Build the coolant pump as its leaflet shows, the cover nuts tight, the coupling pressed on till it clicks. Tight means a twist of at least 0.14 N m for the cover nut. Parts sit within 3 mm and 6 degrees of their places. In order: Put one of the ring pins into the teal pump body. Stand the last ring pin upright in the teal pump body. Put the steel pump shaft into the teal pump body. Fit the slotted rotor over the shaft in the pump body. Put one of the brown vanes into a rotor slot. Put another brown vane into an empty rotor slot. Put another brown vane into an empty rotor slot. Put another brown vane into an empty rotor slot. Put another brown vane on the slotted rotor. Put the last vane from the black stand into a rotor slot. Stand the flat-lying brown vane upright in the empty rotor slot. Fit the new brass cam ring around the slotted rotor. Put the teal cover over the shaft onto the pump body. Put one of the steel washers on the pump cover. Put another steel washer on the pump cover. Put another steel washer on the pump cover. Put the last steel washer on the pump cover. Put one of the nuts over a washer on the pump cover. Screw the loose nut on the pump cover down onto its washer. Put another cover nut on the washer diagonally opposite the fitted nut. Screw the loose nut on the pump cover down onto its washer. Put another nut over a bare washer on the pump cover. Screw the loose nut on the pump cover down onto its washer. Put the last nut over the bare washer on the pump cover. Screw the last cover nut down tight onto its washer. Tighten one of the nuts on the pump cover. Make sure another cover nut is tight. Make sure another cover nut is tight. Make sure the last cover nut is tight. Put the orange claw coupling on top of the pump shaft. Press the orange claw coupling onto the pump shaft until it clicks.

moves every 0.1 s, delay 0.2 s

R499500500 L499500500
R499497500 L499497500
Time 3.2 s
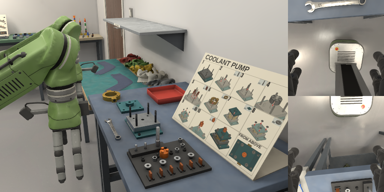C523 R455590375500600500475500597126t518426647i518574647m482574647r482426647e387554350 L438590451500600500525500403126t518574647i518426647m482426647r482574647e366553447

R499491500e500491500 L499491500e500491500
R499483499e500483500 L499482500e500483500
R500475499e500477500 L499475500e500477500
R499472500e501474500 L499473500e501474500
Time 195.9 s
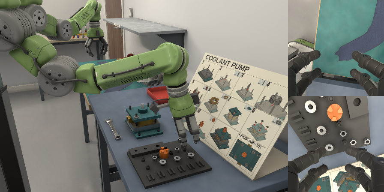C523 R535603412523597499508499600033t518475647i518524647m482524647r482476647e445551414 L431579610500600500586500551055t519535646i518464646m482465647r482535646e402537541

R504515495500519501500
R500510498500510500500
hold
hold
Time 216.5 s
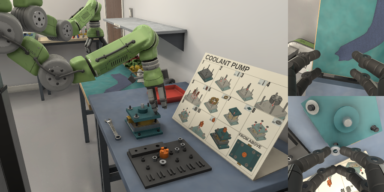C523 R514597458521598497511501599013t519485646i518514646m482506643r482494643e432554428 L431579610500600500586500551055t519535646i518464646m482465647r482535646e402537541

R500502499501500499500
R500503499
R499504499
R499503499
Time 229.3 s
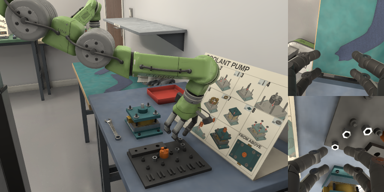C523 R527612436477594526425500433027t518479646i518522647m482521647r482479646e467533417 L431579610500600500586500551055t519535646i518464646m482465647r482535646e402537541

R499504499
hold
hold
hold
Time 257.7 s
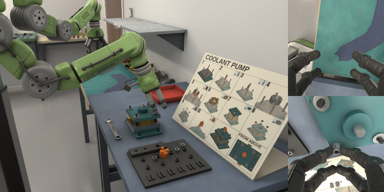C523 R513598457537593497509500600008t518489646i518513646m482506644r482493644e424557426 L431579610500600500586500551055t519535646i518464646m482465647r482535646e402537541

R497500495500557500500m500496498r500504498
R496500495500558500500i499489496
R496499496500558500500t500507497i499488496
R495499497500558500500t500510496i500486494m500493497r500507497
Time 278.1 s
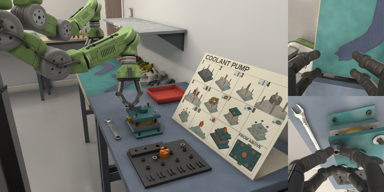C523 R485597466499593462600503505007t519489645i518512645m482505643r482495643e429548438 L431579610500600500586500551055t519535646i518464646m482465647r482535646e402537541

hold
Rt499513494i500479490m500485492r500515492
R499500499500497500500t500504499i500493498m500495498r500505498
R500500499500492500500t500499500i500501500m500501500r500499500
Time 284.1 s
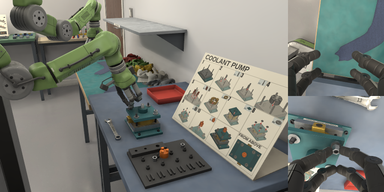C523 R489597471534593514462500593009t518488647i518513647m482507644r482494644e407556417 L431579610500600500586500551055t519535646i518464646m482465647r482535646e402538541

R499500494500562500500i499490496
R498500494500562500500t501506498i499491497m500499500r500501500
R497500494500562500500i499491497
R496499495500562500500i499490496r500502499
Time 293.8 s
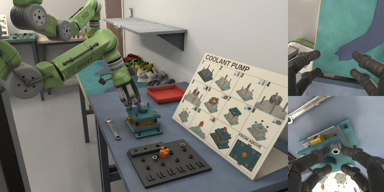C523 R489598470537593504488501599019t519482646i518518647m482517646r482483646e408557418 L431579610500600500586500551055t519535646i518464646m482465647r482535646e402538541

R497499503500442500500
R496499502500442500500
R495499501501442500500
R494499500501442500500
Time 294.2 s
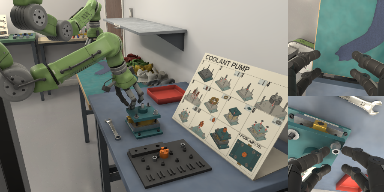C523 R488598472522593530419500558019t519482646i518518647m482518647r482483647e409556418 L431579610500600500586500551055t519535646i518464646m482465647r482535646e402538541

R494500499500442499500
R495499498500441499500
R495499497500441500500
R495499497500442500500
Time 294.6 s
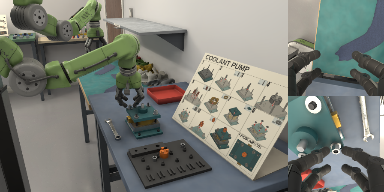C523 R485598473493593537402500479019t519482646i518518647m482518647r482483647e421553422 L431579610500600500586500551055t519535646i518464646m482465647r482535646e402538541

R495499496500442500500
R496499495500441500500
R497499494500441500500
R498499494500442499500
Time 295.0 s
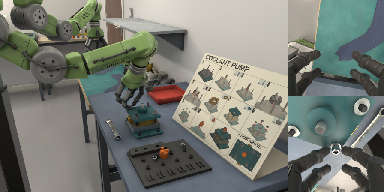C523 R482598471468593519449500414019t519482646i518518647m482518647r482483647e434543429 L431579610500600500586500551055t519535646i518464646m482465647r482535646e402538541

R499499494500442499500
R500499494500442500500
R501500494500446500500
R501499496500465500500
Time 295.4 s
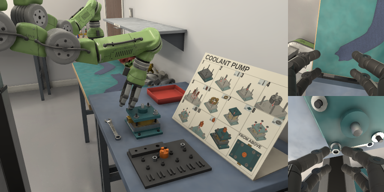C523 R482598468465593489530500405019t519482646i518518647m482518647r482483647e438532436 L431579610500600500586500551055t519535646i518464646m482465647r482535646e402538541

hold
hold
R499500499500500500500
R499500499t500502500i500497500m500497500r500503500
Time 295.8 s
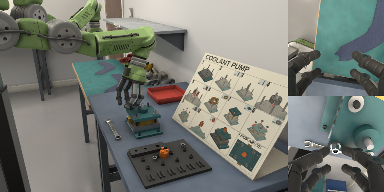C523 R483597467472593475566500425019t519482646i518518647m482518647r482483647e438529438 L431579610500600500586500551055t519535646i518464646m482465647r482535646e402538541

R499500499500501500500t500505500i500495500m500495500r500505500
R499499499500503500500m500495500
R499499500500508500500t500502500i500498500m500498500r500501500
R498500500500515499500t500504498i500493497m500493497r500507497
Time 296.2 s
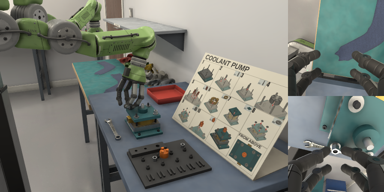C523 R483598467471593475566500424013t519485646i518515647m482515647r482485647e438529438 L431579610500600500586500551055t519535646i518464646m482465647r482535646e402538541

R498500500500525499500t500510495i500485493m500485493r500515493
R498500501500535500500t500514493i500479489m500480490r500521490e503503491 Le500501501
R499499502501546500500t500515493i500478489m500483491r500517491
R499499503501553500500m500484492r500516492
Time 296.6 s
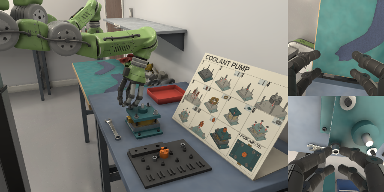C523 R482598468467593483543499410008t519487646i518512646m482506643r482494643e438531436 L431579610500600500586500551055t519535646i518464646m482465647r482535646e402538541

R500499504500557500500t500516493i500477489m500483492r500516492
R501499504500558500500
R502499503500558500500i500478489m500484492
R502499502500558500500t500514493i500478489m500485492r500515492
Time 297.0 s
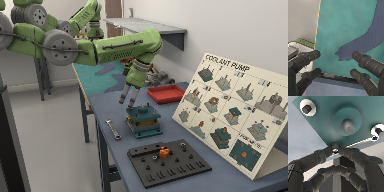C523 R482598470464593511469500405007t519488645i518512645m482505643r482495643e434541429 L431579610500600500586500551055t519535646i518464646m482465647r482535646e402538541

R503500502500558500500t500513494i500480491m500487493r500513493
R503500501500558499500t500512495i500481492m500488494r500512494
R504500500500558499500t500511495i500482492m500489494
R504500499501558500500m500490495r500511495
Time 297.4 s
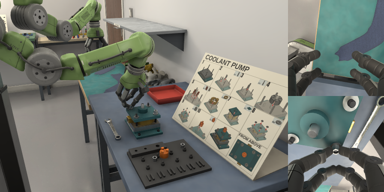C523 R484598473484593534409500459007t519488646i518512646m482505644r482494643e421551422 L431579610500600500586500551055t519535646i518464646m482465647r482535646e402538541

R505500498501558500500t500510495i500483492r500510495
R504500497500558500500i500484493r500510496
R504500496500558500500t500510496m500491496r500509496
R503500496501558500500
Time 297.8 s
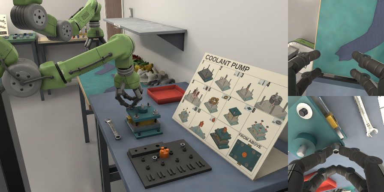C523 R487598473515593534408500539008t519488646i518512646m482506644r482494643e409556417 L431579610500600500586500551055t519535646i518464646m482465647r482535646e402538541

R503500495501558500500
R502500494500558500500
R501500494500558500500
R500500494500558500500t500509496i500485493
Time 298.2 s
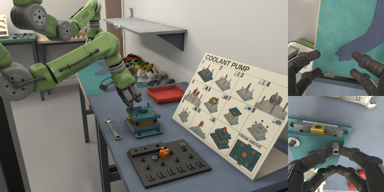C523 R489598470535593512467500594008t519488646i518512646m482506644r482494644e407557418 L431579610500600500586500551055t519535646i518464646m482465647r482535646e402538541

R499500494500559500500i500485494m500492496r500508496
R498500494500559500500
R497500494500558500500t500509496i500486494
R496500495500558500500
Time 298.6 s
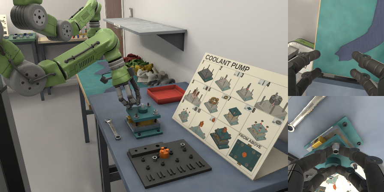C523 R489598468533593482548500588008t519488646i518512646m482506644r482494644e416555427 L431579610500600500586500551055t519535646i518464646m482465647r482535646e402538541

R495500496500558500500
R495500497500555501500
R497500498501535501500
R498500498501514500500
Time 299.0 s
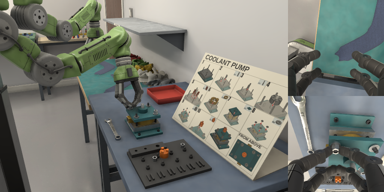C523 R486598466510592463597499525008t519488646i518512646m482506644r482494644e426550436 L431579610500600500586500551055t519535646i518464646m482465647r482535646e402538541

R499500498t500511495i500486494m500491495r500509495
hold
R499500498500500501500t500509496i500489495m500492496r500508496
R499500498500499501500t500503499i500496499m500497499r500503499
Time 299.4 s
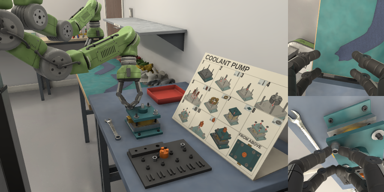C523 R486598466502593463600499503008t519487646i518511645m482506644r482494643e428549437 L431579610500600500586500551055t519535646i518464646m482465647r482535646e402538541

R500500498500497500500t500499500i500501500m500501500r500499500
R500500499500493500500t500498500i500501500m500501500r500499500
R500500499500487500500t500498500i500502500m500502500r500498500
R501500499500476500500t500498500i500502500m500502500r500498500
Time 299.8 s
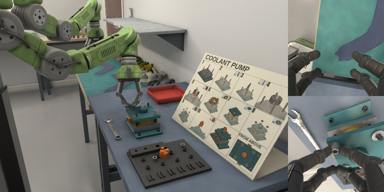C523 R486598466503593463600500506010t519486646i518512646m482507644r482493644e427550437 L431579610500600500586500551055t519535646i518464646m482465647r482535646e402538541

R502500499500465500500t500498500i500503500m500503500r500497500
R502499501500455500500t500499500m500504501r500496501
R502499502500447500500i500502500m500506501r500494501
R502500503500443500500i500502500m500506502r500494502
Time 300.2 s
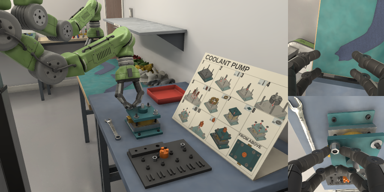C523 R487598466517593466590500544015t519483646i518515646m482509644r482491644e421553432 L431579610500600500586500551055t519535646i518464646m482465647r482535646e402538541

R502500503500442500500t500499501i500502501m500506502r500495502
R501500503501442500500r500496502
R500499503501442500500t500499500
R499499504501443499500
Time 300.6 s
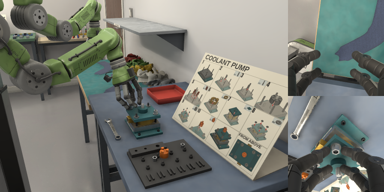C523 R489598468535593489529501596018t519483647i518517646m482516646r482484646e411557422 L431579610500600500586500551055t519535646i518464646m482465647r482535646e402538541

R499500504500443499500
R497500503500443500500
R496499503500442500500
R496499502501441500500
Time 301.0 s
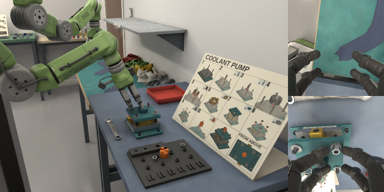C523 R489598471532593518450501586020t519482646i518518647m482517646r482483647e407557417 L431579610500600500586500551055t519535646i518464646m482465647r482535646e402538541

R495500501501441500500
R495499500501442500500
R494499499500442500500
R494499498500442499500
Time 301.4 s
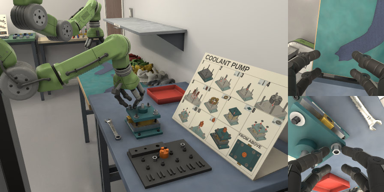C523 R486598473507593537402500520020t519482646i518518647m482517646r482483647e414555419 L431579610500600500586500551055t519535646i518464646m482465647r482535646e402538541

R494499497500442499500
R495499496500442500500
R496499496500442500500
R497499495500441500500
